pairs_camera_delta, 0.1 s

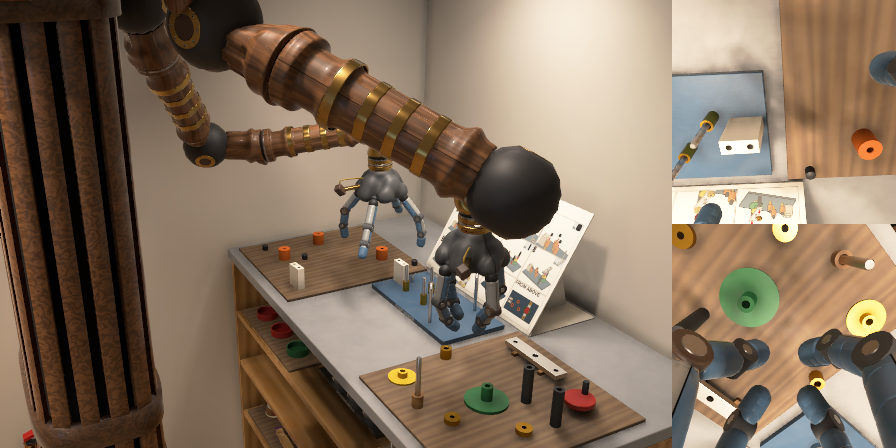R 247 176 1378, 0 93 36, -45 -32 83, 40, tips 0 -30 179, 30 0 179, 0 30 179, -30 0 179. L 115 30 1849, 4 92 39, -93 -10 35, 177, tips 0 98 179, 144 0 160, 0 -99 179, -146 0 157. Base. Camera 826, -1 -93 -36

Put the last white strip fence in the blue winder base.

R: position x=-1 y=+0 z=+0 grip=-1 thumb thumb_x=+0 thumb_y=+0 thumb_z=+0 index index_x=+0 index_y=+0 index_z=+0 middle middle_x=+0 middle_y=+0 middle_z=+0 ring ring_x=+0 ring_y=+0 ring_z=+0 | L: position x=-34 y=-6 z=-13 rotation rx=+1.6 ry=+6.3 rz=+0.4 grip=-15 thumb thumb_x=+0 thumb_y=-5 thumb_z=+0 index index_x=+3 index_y=+0 index_z=-2 middle middle_x=+0 middle_y=+12 middle_z=+0 ring ring_x=+0 ring_y=+0 ring_z=+0 | base forward=+0 left=+0 turn_left=+0.0
